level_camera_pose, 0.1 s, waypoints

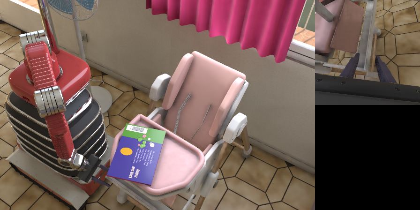R -225 1646 955, 69 72 -3, -53 48 -70, 52. Camera 2092, 1 75 67, 100 -1 0
R444911489569572497447548430052

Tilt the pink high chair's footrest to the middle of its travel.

R449917489568573496447546429024
